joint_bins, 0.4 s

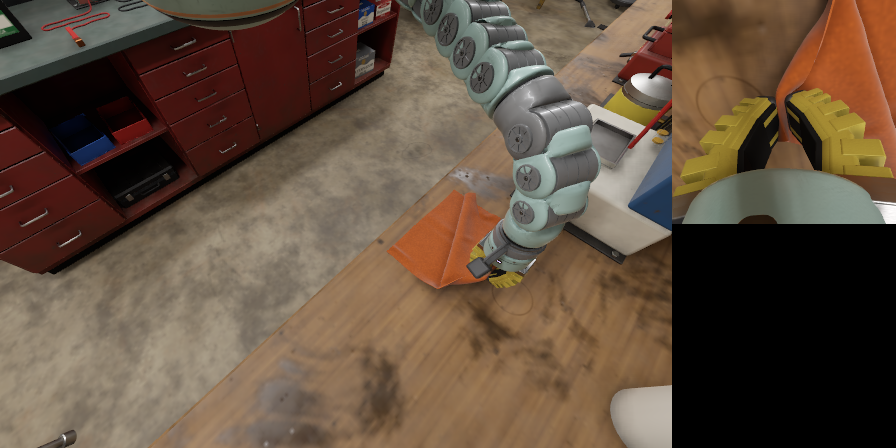R joints 32 25 19 1 11 -25 65, 480 -427 40, 5 -8 -100, -68 72 -9, 5. Torso joints 736. Camera 202 -629 522, -1 52 -85, 100 2 0

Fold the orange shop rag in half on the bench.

131 131 129 122 130 142 166 18 128
